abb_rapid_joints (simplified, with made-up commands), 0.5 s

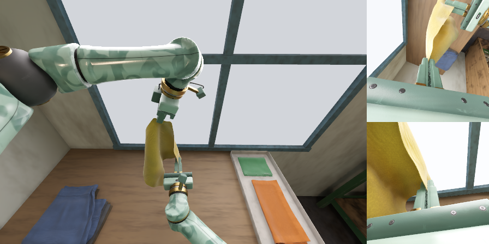R joints 8 -3 -50 82 -72 -55 104, 476 24 1096, 100 4 -2, 4 -100 3, 2. L joints 107 11 -95 88 141 -137 37, 464 77 1342, 20 37 -91, -98 1 -22, 2. Torso joints 559. Base. Head 0 38. Camera 103 0 1610, 79 0 -62, 0 -100 0
T_ROB_R: MoveAbsJ [7.6,-3.4,-49.6,81.6,-72.3,-55.5,103.8], v10, fine, tool0;
T_ROB_R: g_MoveTo 1.8;
T_ROB_L: MoveAbsJ [107.4,10.8,-94.8,87.8,140.5,-137.0,37.2], v10, fine, tool0;
T_ROB_L: g_MoveTo 2.0;
Set_torso [559.3];
Set_base [0.0,0.0,0.0];
Set_head [0.1,38.0];

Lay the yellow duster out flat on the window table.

T_ROB_R: MoveAbsJ [8.4,2.6,-48.0,93.3,-50.6,-53.7,69.2], v100, fine, tool0;
T_ROB_R: g_MoveTo 0.0;
T_ROB_L: MoveAbsJ [101.3,15.3,-91.9,93.7,129.3,-135.2,38.2], v80, fine, tool0;
T_ROB_L: g_MoveTo 1.2;
Set_base [-0.1,-0.1,0.0];
